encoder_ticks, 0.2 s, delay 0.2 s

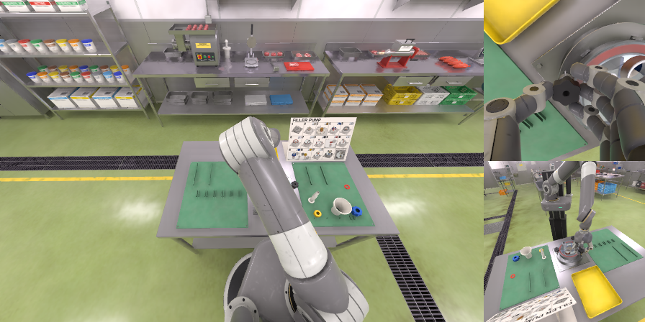R joints -63 53 -42 101 33 54 85, 534 292 115, 0 0 -100, -21 -98 0, 31, tips 0 -26 176, 30 16 176, 0 29 179, -30 18 176. Torso joints 905. Base. Camera 8 188 910, 55 25 -80, 41 -91 0
1335,2647,1574,3194,2425,2659,3015,31,0,-26,176,30,16,176,0,29,179,-30,18,176,905,0,0,2048

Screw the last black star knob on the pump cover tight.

1267,2706,1467,3196,2518,2735,3401,17,0,-17,173,30,16,176,0,17,176,-30,18,176,905,0,0,2048
